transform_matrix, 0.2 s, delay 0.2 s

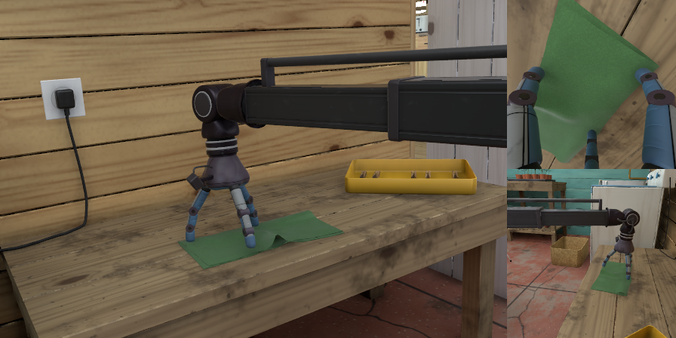R 514 793 438, -7 -5 -100, 76 65 -9, 142, tips 0 -82 147, 68 39 148, -73 43 146. Camera -369 528 762, 95 23 -22, 22 -97 -6
matrix: -0.648 0.759 -0.072 0.514 0.762 0.646 -0.051 0.793 0.008 -0.088 -0.996 0.438; gripper: 0.142; thumb: 0.000 -0.082 0.147; index: 0.068 0.039 0.148; middle: -0.073 0.043 0.146

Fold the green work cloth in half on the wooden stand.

matrix: -0.564 0.822 -0.075 0.499 0.826 0.563 -0.038 0.818 0.011 -0.083 -0.996 0.437; gripper: 0.132; thumb: 0.000 -0.083 0.146; index: 0.067 0.042 0.148; middle: -0.067 0.041 0.148
